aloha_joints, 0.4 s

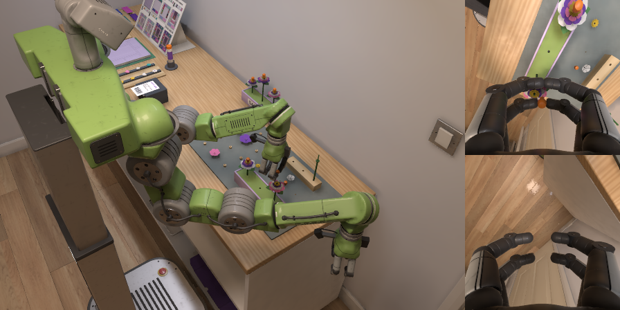R joints 44 12 65 34 124 143 35, 444 -554 139, 0 0 -100, 72 70 0, 25, tips 19 -20 131, 18 20 130, -18 20 130, -18 -20 131. L joints -44 34 47 32 120 147 9, 485 -194 181, 0 0 -100, 92 40 0, 0, tips 18 8 130, 18 -5 130, -18 -13 130, -18 13 130. Torso joints 720. Base. Camera -178 -898 1180, 42 59 -69, 82 -57 0
[-0.770, 0.585, 0.813, 0.561, 2.103, 2.564, 0.149, 0.00, 0.018, 0.008, 0.130, 0.018, -0.005, 0.130, -0.018, -0.013, 0.130, -0.018, 0.013, 0.130, 0.776, 0.218, 1.126, 0.587, 2.157, 2.502, 0.611, 0.20, 0.019, -0.020, 0.131, 0.018, 0.020, 0.130, -0.018, 0.020, 0.130, -0.018, -0.020, 0.131, 0.720, 0.000, 0.000, 0.000]

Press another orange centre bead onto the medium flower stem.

[-0.801, 0.587, 0.762, 0.596, 2.131, 2.534, 0.205, 0.00, 0.018, 0.006, 0.129, 0.018, -0.001, 0.128, -0.018, -0.010, 0.128, -0.018, 0.009, 0.128, 0.776, 0.217, 1.127, 0.588, 2.156, 2.503, 0.611, 0.20, 0.019, -0.021, 0.131, 0.018, 0.021, 0.130, -0.018, 0.020, 0.130, -0.018, -0.020, 0.130, 0.720, 0.000, 0.000, 0.000]
